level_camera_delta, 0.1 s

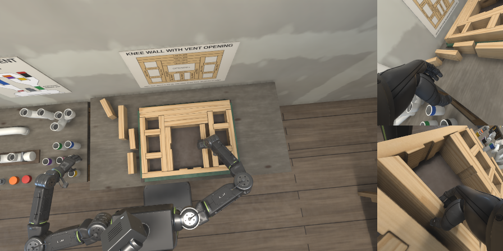R 101 1382 139, 32 94 10, -93 33 -15, 28, tips 12 15 104, 19 59 106, 3 51 105, -11 50 103, -24 50 91. L -657 1211 16, 1 100 0, -39 0 -92, 48, tips 13 -9 104, 18 -70 105, 3 -69 105, -10 -70 102, -23 -72 92. Base. Camera 1460, 0 98 20, 100 0 0

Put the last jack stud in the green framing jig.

R501500500500500500490t501500500i500499500m501500500r500499500l501500500 L500500500500500500501t500500500i500500500m500499500r500499500
